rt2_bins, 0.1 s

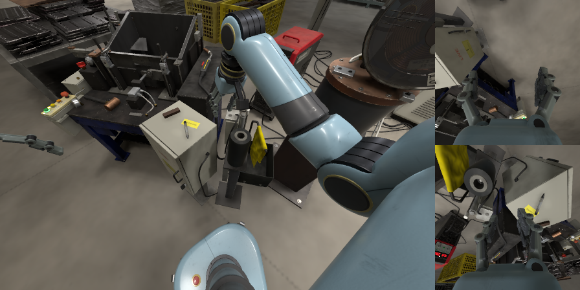R 440 -261 947, 23 2 -97, 25 97 8, 41. L 501 241 972, 0 0 -100, 0 100 0, 104. Camera 131 -39 1276, 48 -32 -82, -55 -84 0

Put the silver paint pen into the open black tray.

0 139 142 120 128 133 125 175 128 128 128 128 128 128 0
